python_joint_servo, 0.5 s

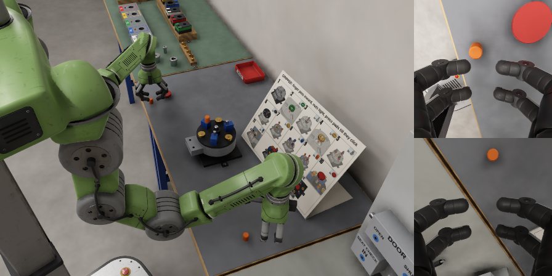R joints 30 -6 41 82 106 164 35, 425 -398 100, 0 0 -100, 76 65 0, 29, tips 18 -23 130, 18 23 131, -18 23 131, -18 -22 130. L joints 20 9 47 41 139 120 -93, 545 369 44, 0 0 -100, 85 -52 0, 26, tips 18 21 131, 18 -21 131, -18 -21 131, -18 21 131. Torso joints 798. Base. Camera -75 -721 1012, 46 55 -70, 76 -65 -1
right.servo_j([0.530, -0.099, 0.720, 1.437, 1.852, 2.855, 0.613])
right.gripper.move(0.029)
right.move_thumb(0.018, -0.023, 0.130)
right.move_index(0.018, 0.023, 0.131)
right.move_middle(-0.018, 0.023, 0.131)
right.move_ring(-0.018, -0.022, 0.130)
left.servo_j([0.355, 0.165, 0.820, 0.710, 2.428, 2.098, -1.617])
left.gripper.move(0.026)
left.move_thumb(0.018, 0.021, 0.131)
left.move_index(0.018, -0.021, 0.131)
left.move_middle(-0.018, -0.021, 0.131)
left.move_ring(-0.018, 0.021, 0.131)
torso.move(0.798)
base.move(0.000, 0.000, 0.000)

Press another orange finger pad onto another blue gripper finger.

right.move_thumb(0.018, -0.023, 0.131)
right.move_middle(-0.018, 0.023, 0.130)
right.move_ring(-0.018, -0.022, 0.131)
left.servo_j([0.378, 0.171, 0.795, 0.709, 2.446, 2.061, -1.620])
left.move_thumb(0.019, 0.021, 0.130)
